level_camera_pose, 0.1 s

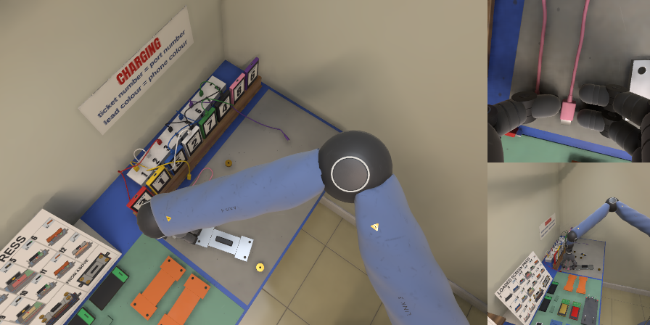R -203 1054 164, -2 100 0, 92 2 -39, 18, tips 0 -20 157, 15 20 160, -15 20 160. Base. Camera 1880, 1 94 35, 100 -1 0
R449763291498600500592502461018t500500500i500500500m500500500 B500500500

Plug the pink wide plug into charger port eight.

R449764291499600500592501461022t500496503m500501500
